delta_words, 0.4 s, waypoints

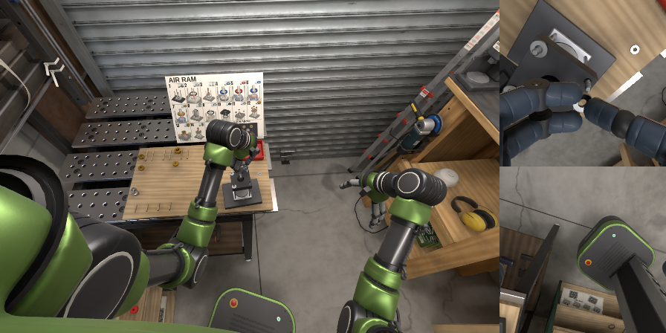R 350 678 310, 0 100 0, 47 0 -88, 126, tips 0 -75 146, 12 74 147, -12 74 147. L -16 680 459, 0 100 1, 74 -1 68, 1, tips 0 10 129, 12 -9 131, -12 -7 130. Base. Camera 859, 0 83 56, 100 0 0

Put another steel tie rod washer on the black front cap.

R right 0i500500500m500500500 L right 15 down 14 near 53 tipnear 1 cw 3 close 1t500496497i500503498m500500501 B499500500
